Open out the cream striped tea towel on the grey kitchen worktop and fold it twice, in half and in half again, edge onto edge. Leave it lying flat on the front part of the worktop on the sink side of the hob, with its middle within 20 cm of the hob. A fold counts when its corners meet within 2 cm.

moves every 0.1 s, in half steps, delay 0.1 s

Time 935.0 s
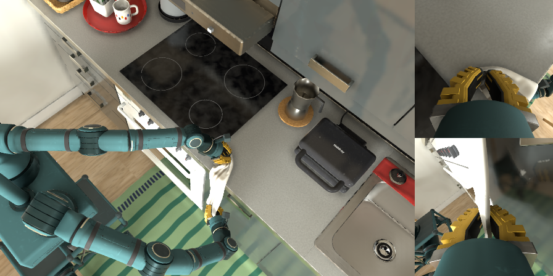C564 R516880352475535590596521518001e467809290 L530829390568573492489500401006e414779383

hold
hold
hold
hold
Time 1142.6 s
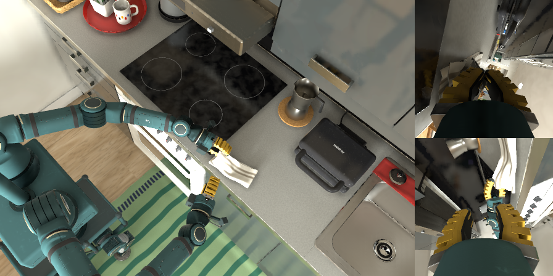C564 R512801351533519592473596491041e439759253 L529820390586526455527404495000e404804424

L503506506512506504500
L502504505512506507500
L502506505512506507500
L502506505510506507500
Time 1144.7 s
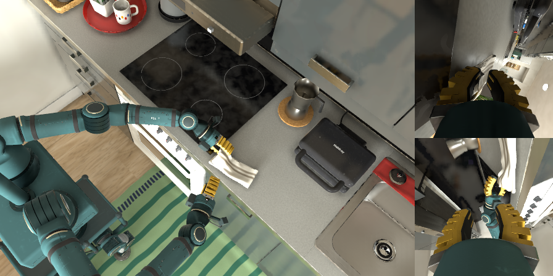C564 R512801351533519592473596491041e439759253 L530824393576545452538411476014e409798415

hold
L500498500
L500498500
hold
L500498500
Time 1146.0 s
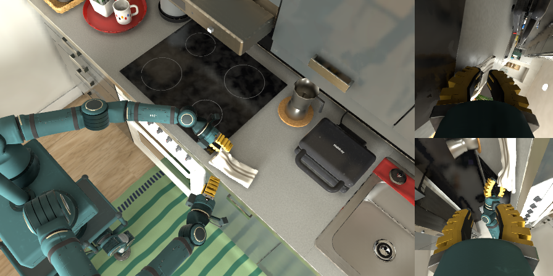C564 R512801351533519592473596491041e439759253 L529824396576545452538411476014e408798418

L496500512
L496500512
L496500512
L494500511
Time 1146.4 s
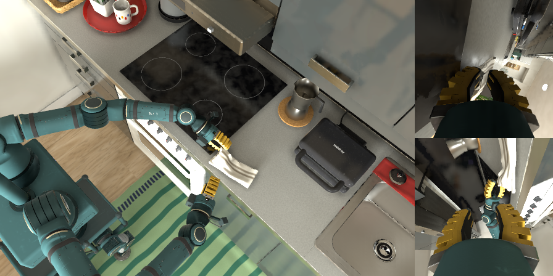C564 R512801351533519592473596491041e439759253 L528824398576545452538411476014e407798421

L495502509
L494502511
L494500511
L493498512
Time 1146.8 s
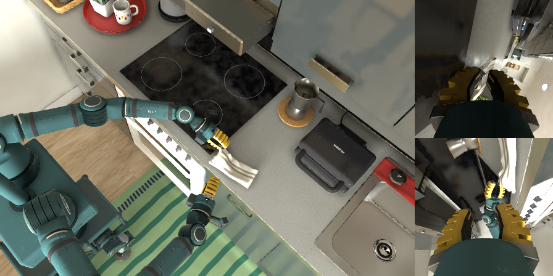C564 R512801351533519592473596491041e439759253 L527824400576545452538411476014e406799423

L493498512
L492500511
L492498511
L492498511501500503526
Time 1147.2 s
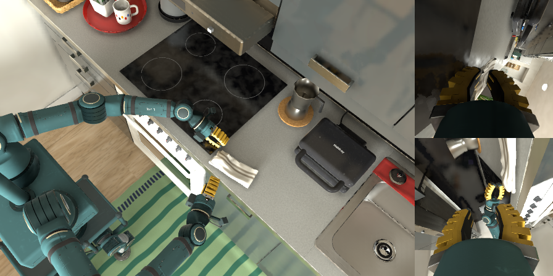C564 R512801351533519592473596491041e439759253 L525823403576545452538411476014e404799426

L493498512
L489490512
L485480515503500504500
L480468516505500507500
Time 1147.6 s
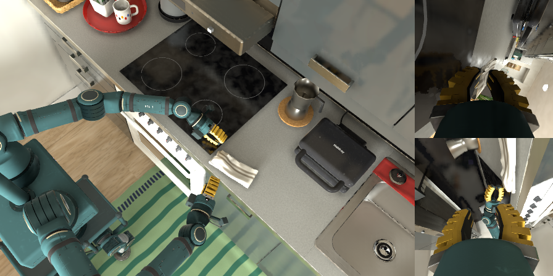C564 R512801351533519592473596491041e439759253 L523822405575546453539411476018e403799429

L475460514506500510500
L475460514506500510500
L480466512505500507500
L489478508503500506500
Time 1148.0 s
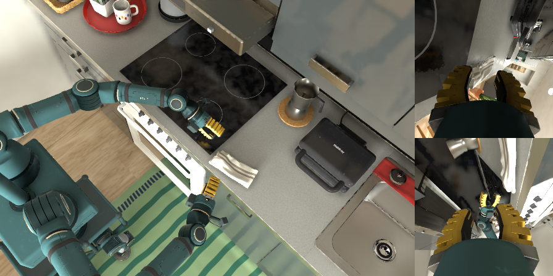C564 R512801351533519592473596491041e439759253 L518815408572553455545415472041e399792436

hold
hold
hold
hold
L495494497503498504540
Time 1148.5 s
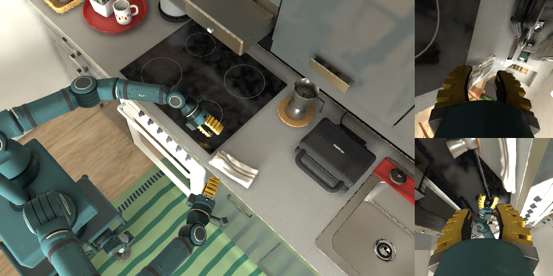C564 R512801351533519592473596491041e439759253 L518813409571555456547416471041e399789438

L490486497503496506540
L483476498508494511540
L479472498509492514540
L477466497509490516540
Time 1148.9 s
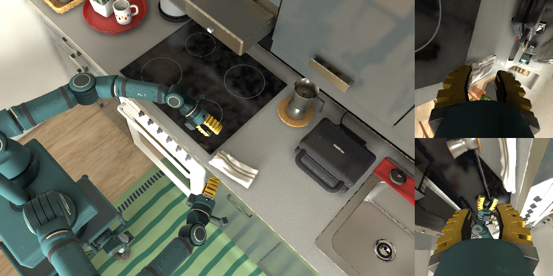C564 R512801351533519592473596491041e439759253 L516810408570559459551419470041e398785439

L478470495508490518530
L482474495508492515500
L487482495506496510500
L493490501503498506500
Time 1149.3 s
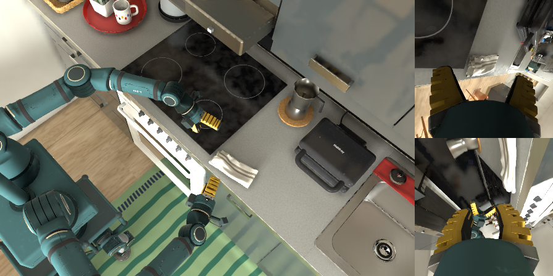C564 R512801351533519592473596491041e439759253 L511804407565568467561427470086e397775440

hold
L500500500
hold
hold
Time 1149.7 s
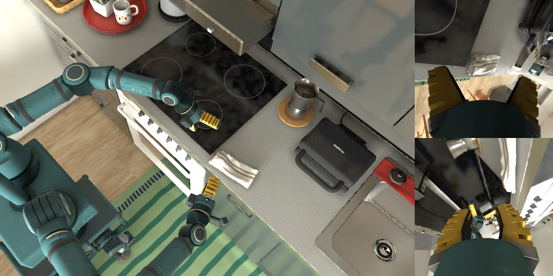C564 R512801351533519592473596491041e439759253 L510803407563571469564429469087e397773440

hold
R498496495500500500540 L488494501501498498500
R497492489500500500540 L472488501501496498500
R490484481500500500540e486468501 L449476502499494497500
R485480476500498500540e479462500 L431470502499492497500
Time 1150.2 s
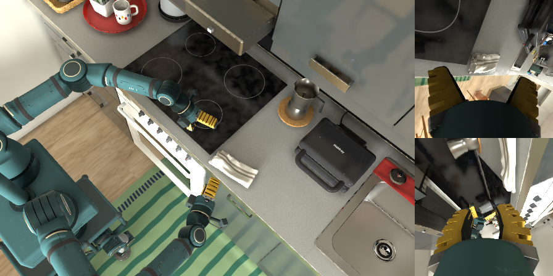C564 R512800350533519592473596491041e438757253 L507801407565570470564429470087e394771443

R485478469500500500540 L418464504497490496500
R484476466500500500521 L412462503497490496500
R486476467 L415462502497490496500e431448544
R487478473 L422466501498490499500e436454534
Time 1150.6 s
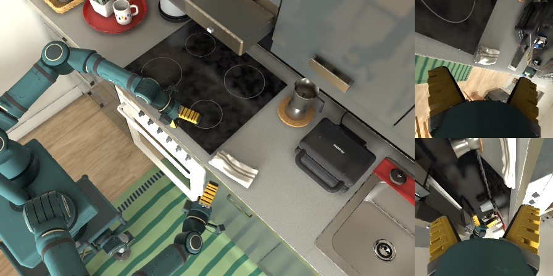C564 R509795343533519592473596490087e433750252 L490794408569568474563426475087e381761454

R490484476 L440474502498492499500
R492490485 L461484502
R498496492 L482492499500498500500
L493498501
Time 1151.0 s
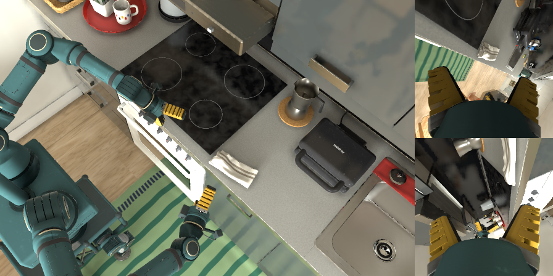C564 R507792339533519592473596490087e428746251 L479789408571567477563426479087e371753459

hold
hold
hold
hold
